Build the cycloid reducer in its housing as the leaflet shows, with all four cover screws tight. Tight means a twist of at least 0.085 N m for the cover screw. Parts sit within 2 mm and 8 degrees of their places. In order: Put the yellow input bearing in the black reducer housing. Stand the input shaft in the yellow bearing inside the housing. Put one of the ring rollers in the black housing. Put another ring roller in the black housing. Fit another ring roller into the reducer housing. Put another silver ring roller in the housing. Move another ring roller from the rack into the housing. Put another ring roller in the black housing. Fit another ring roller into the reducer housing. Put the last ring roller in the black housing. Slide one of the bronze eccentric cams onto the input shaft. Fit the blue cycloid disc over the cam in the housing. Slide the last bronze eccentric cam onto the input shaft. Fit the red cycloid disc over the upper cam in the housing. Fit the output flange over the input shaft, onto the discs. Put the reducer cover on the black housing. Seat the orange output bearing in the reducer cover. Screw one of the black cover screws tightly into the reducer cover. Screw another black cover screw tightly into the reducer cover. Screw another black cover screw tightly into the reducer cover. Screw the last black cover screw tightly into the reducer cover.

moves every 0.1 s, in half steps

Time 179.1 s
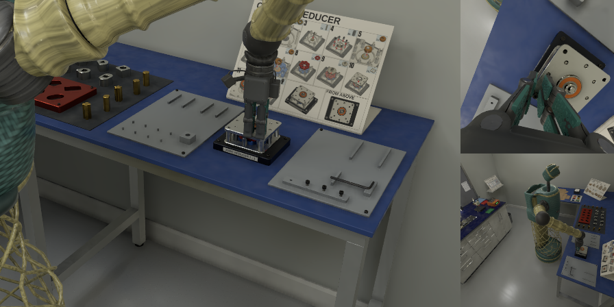C530 R522663558500600501522499597013e532530464

R516500517
R480498521
R457498520e496492526
R461496507e497496507
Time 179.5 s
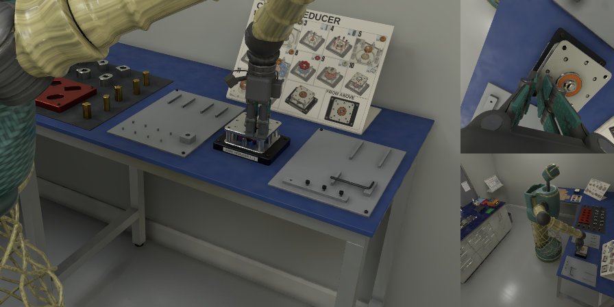C530 R520663559500600500523500597013e532529468

R483496488
R514498480
R537502483
R535504492
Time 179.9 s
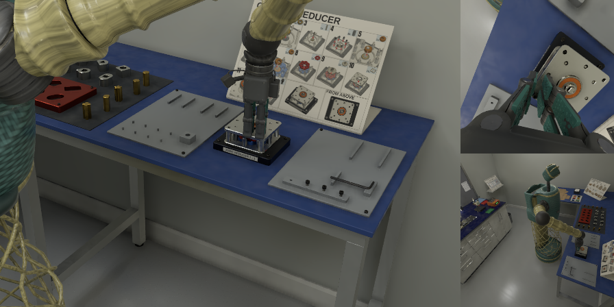C530 R522663558500600501522499597013e532530464

R515502503
R503500503
R499498504
hold
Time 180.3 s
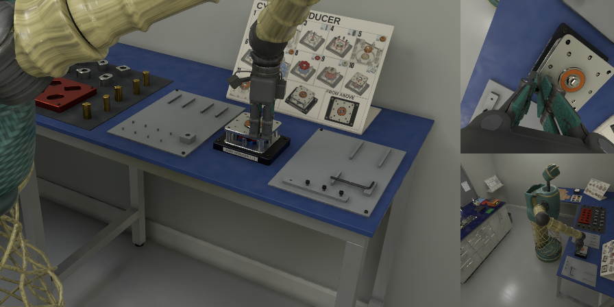C530 R524663558500600501523499597012e532530464

hold
R501500506
R499500515
R480498519e500500518
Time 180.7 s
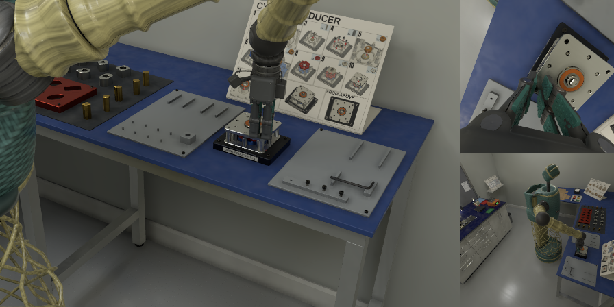C530 R524663558500600500523500597014e532530466

R461498519
R464498506
R479498490
R512498483
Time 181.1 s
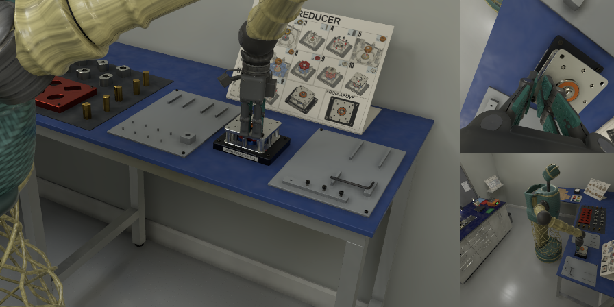C530 R518663559500600500523500597012e532529467

R539500483
R539500499e506512488
R516502515
R483500523
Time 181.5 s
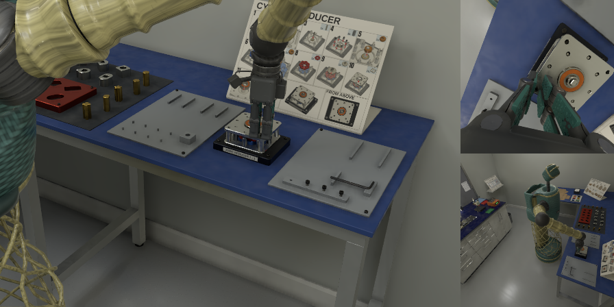C530 R524663558500600501523499597013e533531465

R460500522
R463500507
R483500490
R516500482e505510470
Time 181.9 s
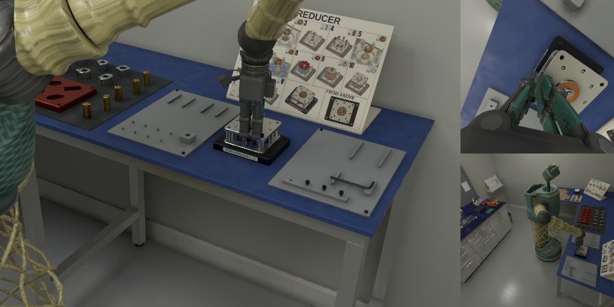C530 R518663559500600500523500597012e531528468

R540500485e507516468
R539500499
R516500515
R482500521
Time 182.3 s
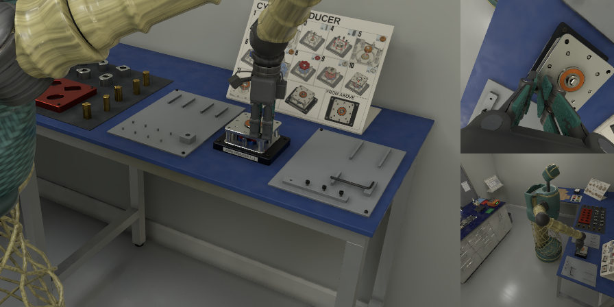C530 R524663558500600500523500597013e532531465

R459500520
R461500507
R482498492
R514498482e505510470
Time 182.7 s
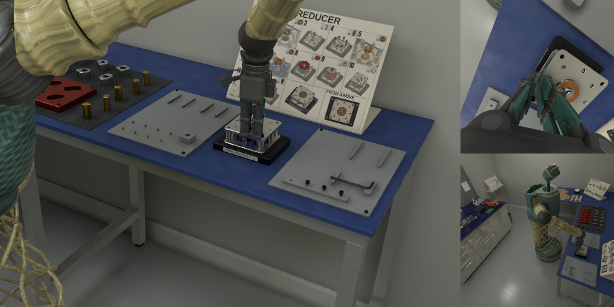C530 R518663559501600500523500597012e531528468

R539500483e508516465
R536502498e506512490
R514502517e504506516
R483500523e499496529
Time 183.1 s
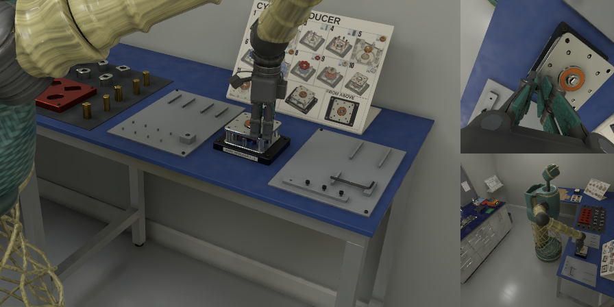C530 R525663558500600500523500597014e533531465

R457500520e494490528
R454500507e494492512
R475504491e500498490
R512502481e504506474
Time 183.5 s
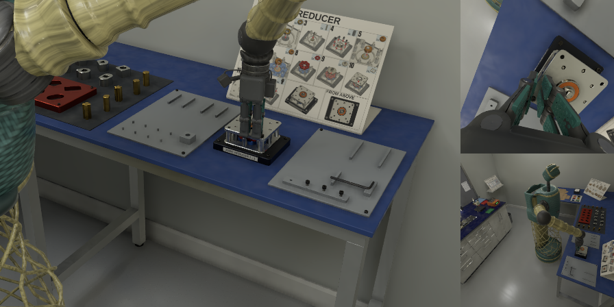C530 R518663559501600500523500597012e532529467

R537502483e506510472
R543502498
R539502509
R491500516
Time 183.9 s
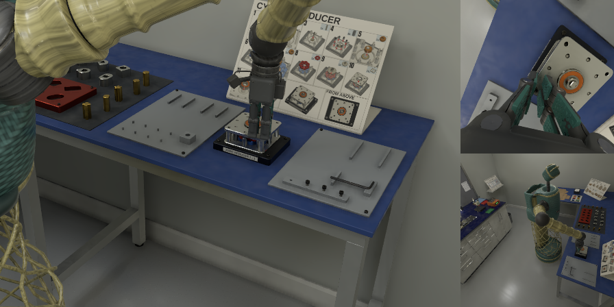C530 R524663558499600501523500597013e533531465

R465502516
R462502505
R478502487
R514500480e504508474
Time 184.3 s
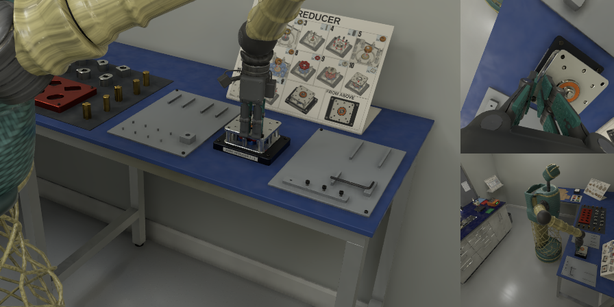C530 R518663558500600501523499597013e531528467

R538498485e506514474
R543498498e504508491
R529500512e501502512
R488500519
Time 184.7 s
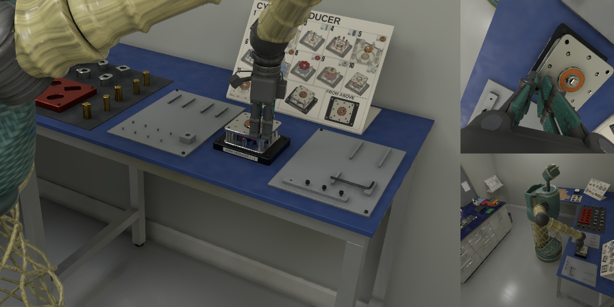C530 R525663558499600501523499597013e533531465

R457498520
R452498507
R466498496
R507500486
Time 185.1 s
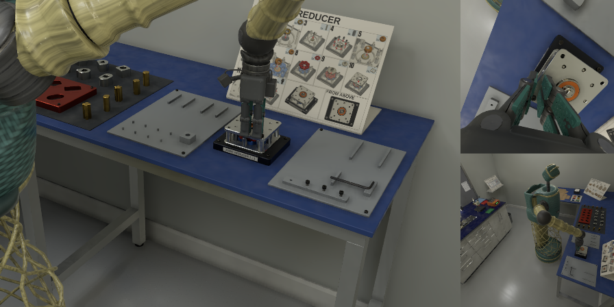C530 R518663559501600500523500597012e531528468

R540502485e509518467
R542504496
R518504514
R483498524
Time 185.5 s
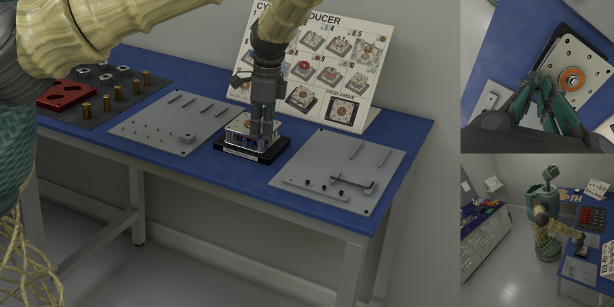C530 R525663558499600501523499597013e532530465

R458498522
R455498508
R475500491
R507500484e504508474
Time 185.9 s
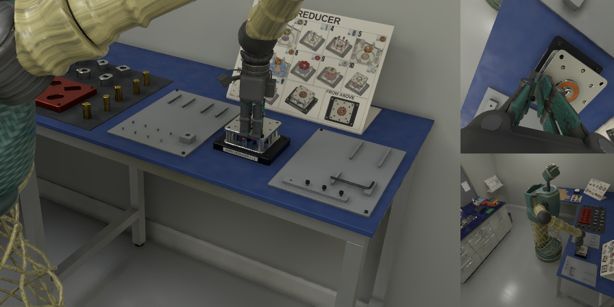C530 R518663559500600500523500597012e531528468

R529502485e507514476
R530504495
R513504503498500500487
R503502503
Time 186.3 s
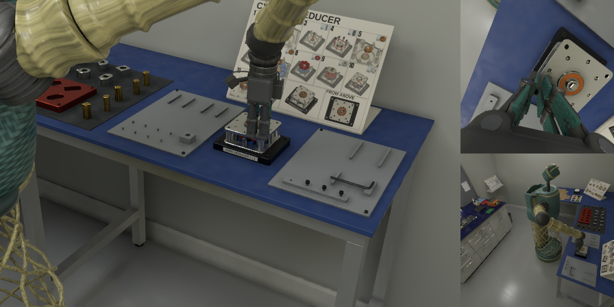C530 R523663558500600501522499597010e532530465

hold
R499502502
hold
hold
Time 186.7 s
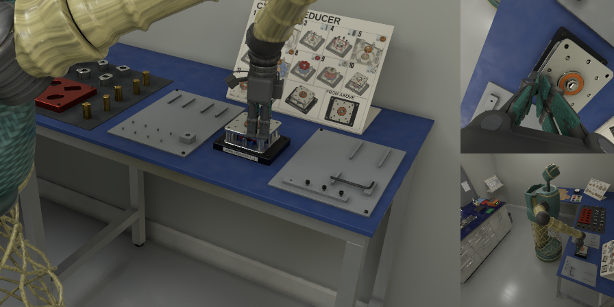C530 R523663558500600500523500597009e532530466

R501500504500542500500
R504500507500582500500e490480521
R504500509500596500500e489478525
R504500507500590498500e488476527
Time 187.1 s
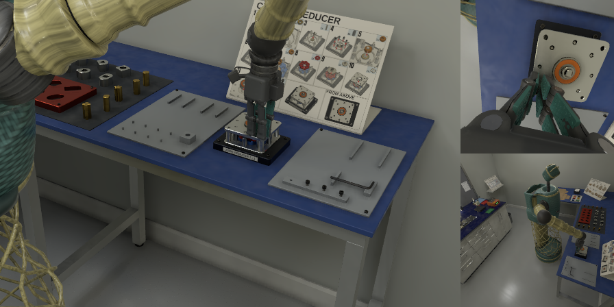C530 R523663559500600500565500576008e530527469

R503500505500558498500e490482519
R501500504500520500500
hold
hold
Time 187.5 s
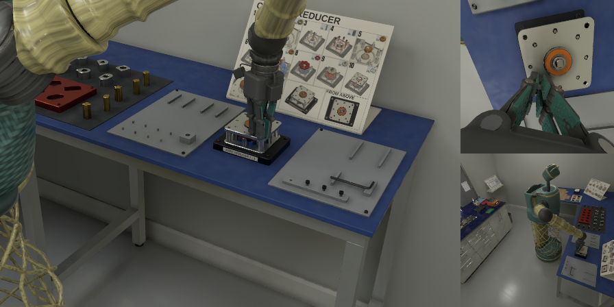C530 R523663560500600500582500557008e529525472

R503500503500540500500
R505500505500572500500
R503500505500552500500e490484517
R500500502501520498500
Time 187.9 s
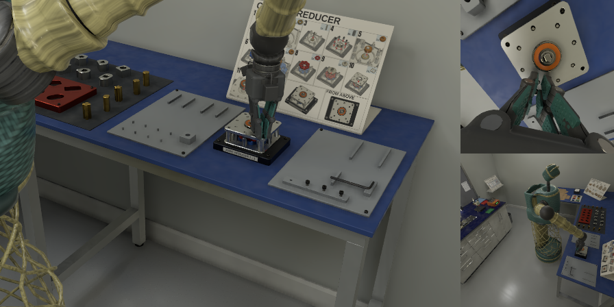C530 R524663560500600500596500527009e527521475

hold
R499500502500500500500
hold
hold
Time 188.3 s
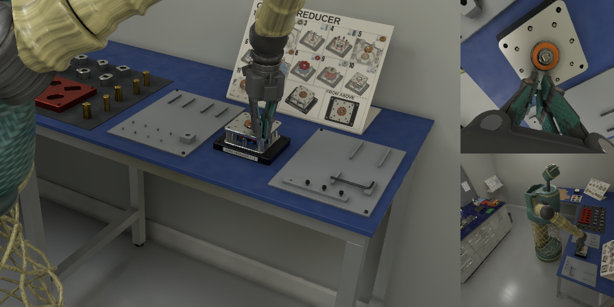C530 R524663560500600500597500525009e527521475

R499500502500498500514
R499500502500498500508
hold
R500500500
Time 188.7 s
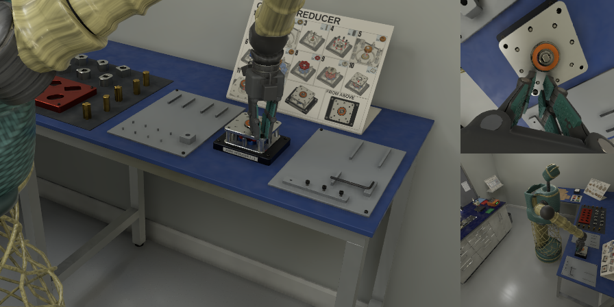C530 R524663561500600500597500526017e527521476

hold
hold
hold
R501478498
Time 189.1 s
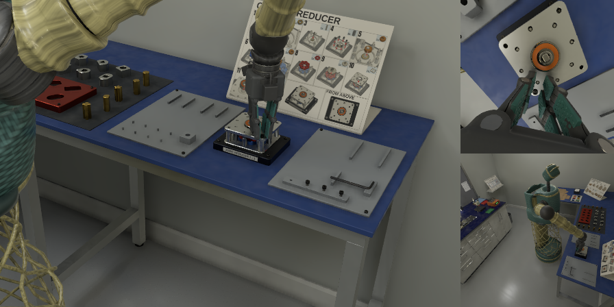C530 R524663561500600500597500526017e527521475

R504460493500500500505e494486466
R513464478500498500500e499494453
R528482461500496500500
R542504443500496500500
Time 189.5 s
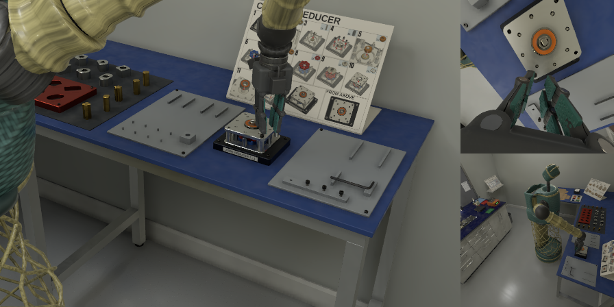C530 R528657556500600500596500527022e527519466

R552518431500496500500e512522427
R556526423500496500500e513530423
R558530421500496500500e509532426
R555532426500496500500e507532435
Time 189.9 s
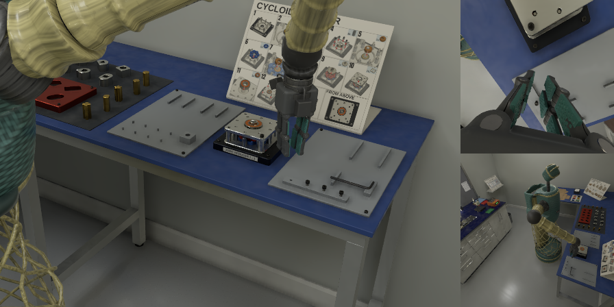C530 R542663537500600501595500531022e529525449

R550534433498496499500e506528445
R536534451498496499500e506526466
R524532470500496498500
R510518489
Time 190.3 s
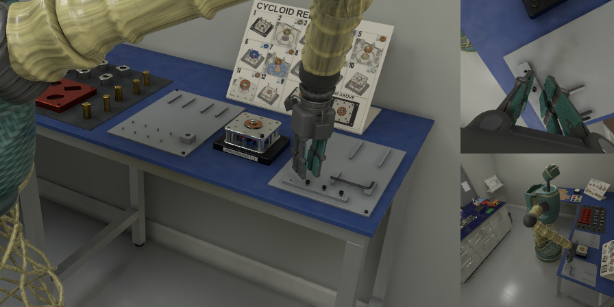C530 R549670528500600501594500533022e531532440

R501504498
hold
hold
hold
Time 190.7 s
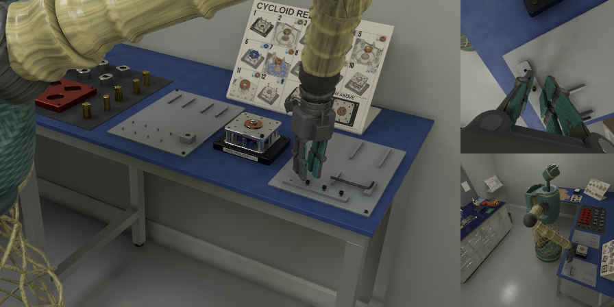C530 R549670528501600501594499533022e531532440

hold
R498506499
R497512495500498500500
R497514497
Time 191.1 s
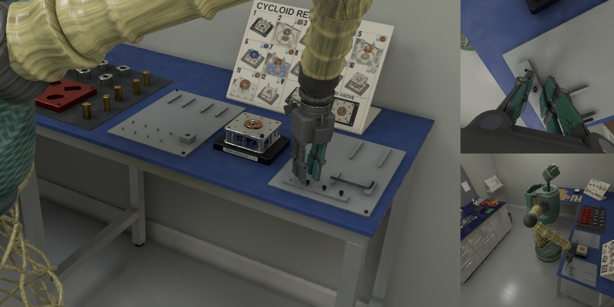C530 R549672527501600500594499534022e531532441

R498514500
R498510500
R498504500
hold
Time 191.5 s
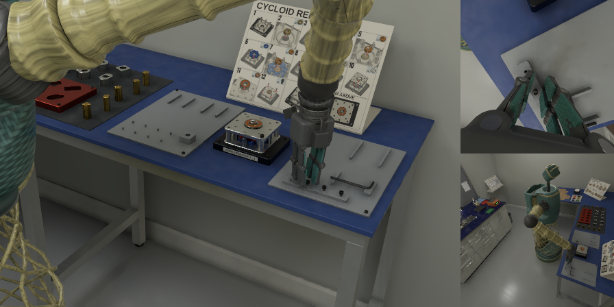C530 R549674527501600501594499534022e532533442

R500500500500500500478
hold
hold
hold
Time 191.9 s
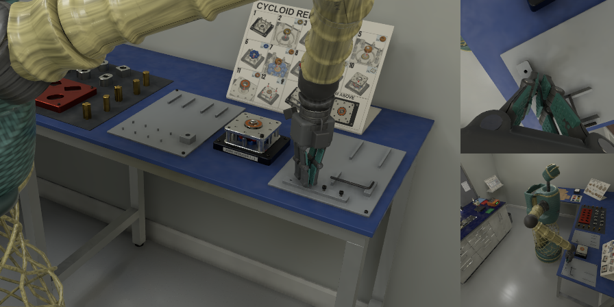C530 R549674527500600501594499534009e532533442

hold
hold
R498478500
R500458500e489486478
R498446500e486484475
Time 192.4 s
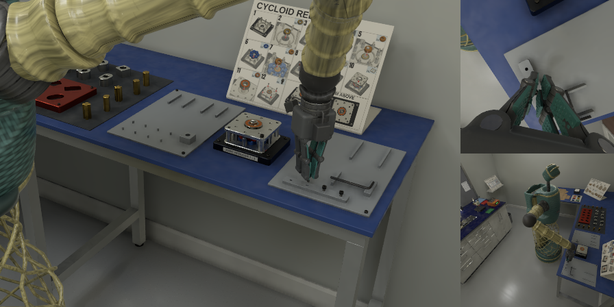C530 R549668527501600501594499534009e530531439

R498446500e486484476
R500466502
hold
hold
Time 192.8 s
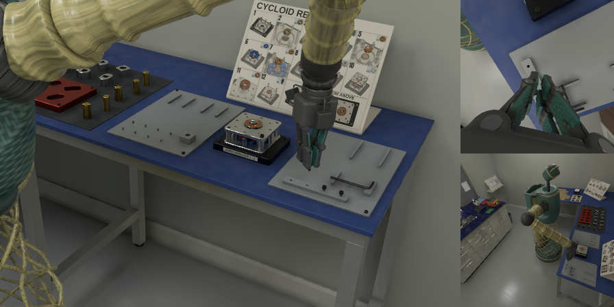C530 R549662527500600500594499534009e528529436

hold
R487492522500490500500
R474486545500480500500
R464480568498474500500
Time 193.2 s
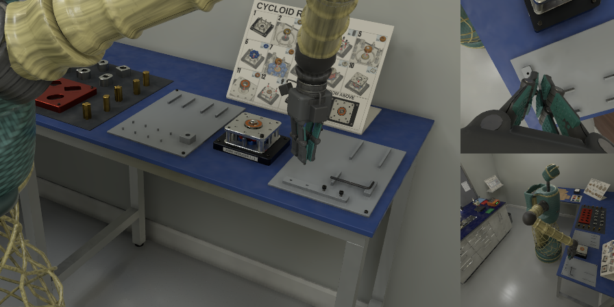C530 R546661533500600500590500543009e529528440

R457478580500474500500e505486565
R452478585500476500500e503488567
R450478587502476500500e501488574
R452480587502474501500e499490574
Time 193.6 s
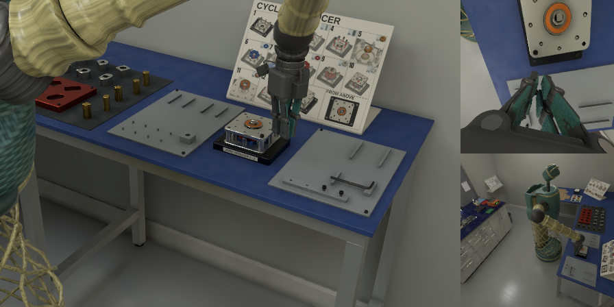C530 R535656552501600500580499560009e529524456

R452484587500474502500e499494574
R450488587500476500500e498498579
R451492589502476500500e496500581
R451496591502474500500e495502583
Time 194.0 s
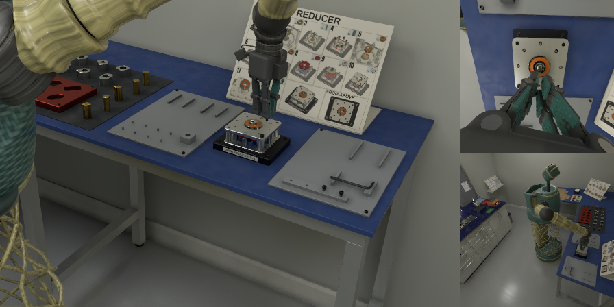C530 R525654571501600500567500574009e528523474

R453500589502474500500e494508581
R455506580502476501500
R460510567502476501500
R472522546500480500500
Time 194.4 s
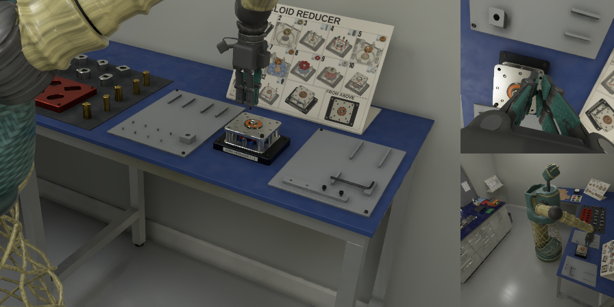C530 R516655586500600500554500584009e526525491

R485530526500484500500
R494522510
R498508500
R500498498502500500500
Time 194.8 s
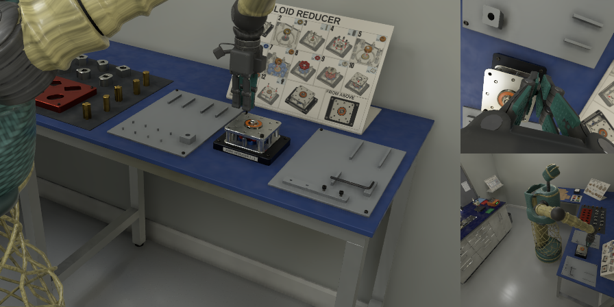C530 R514659590500600500548500588009e526527496

hold
hold
hold
R498502499
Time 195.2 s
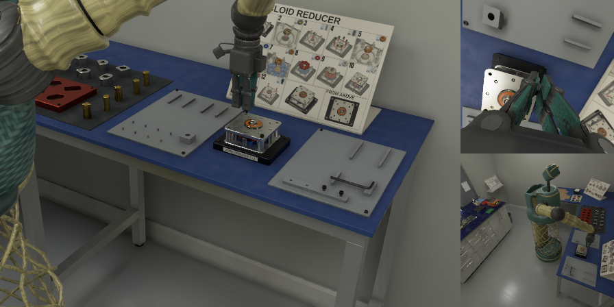C530 R514659590500600501548499588009e526527496

R496506499
R496508501
R499506502
Re504506499
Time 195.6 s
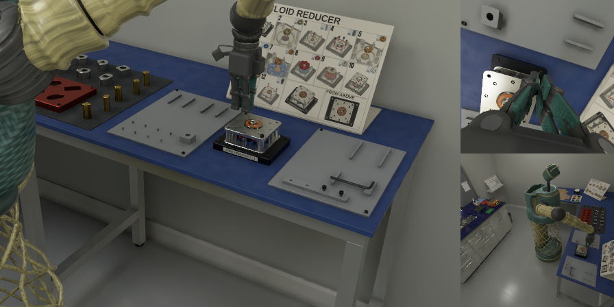C530 R514661590500600500548500588009e526528497

hold
hold
R498506499
R496512499500506500500
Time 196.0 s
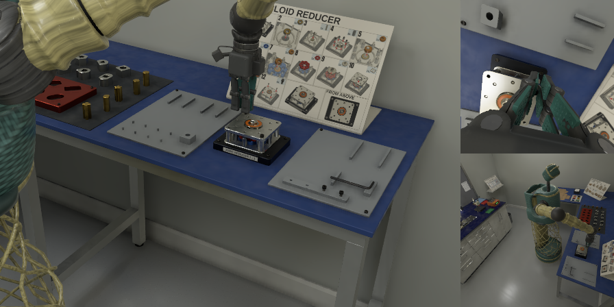C530 R513662590500600501548499588009e527528497

R499510502500534500500
R501504504500564500500e484484520
R501502504498578500500
R503502503498576500514
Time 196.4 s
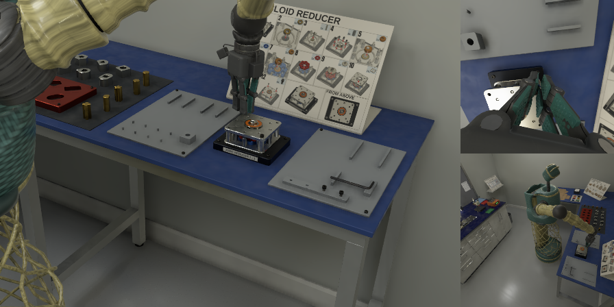C530 R514662591500600500582500557009e524525501

R500502502500546500503
hold
R510500500500502500500e507508494
R517502502
